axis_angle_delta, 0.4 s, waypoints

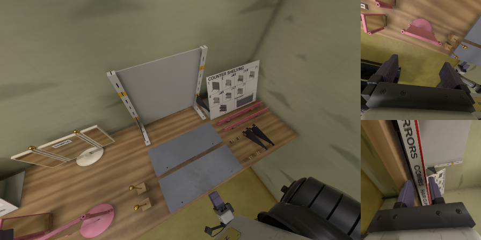R 121 -173 30, 99 -14 0, 0 1 100, 35. L 351 341 409, 0 0 -100, 0 -100 0, 94. Head -35 58. Camera 217 -39 735, 43 -30 -85, -57 -82 0

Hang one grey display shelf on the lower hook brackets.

right position: 3.8 -0.5 0.2; rotation: 0.85 -0.53 0.02 0.5
left position: 0.0 0.0 0.0
head: 0.1 0.0
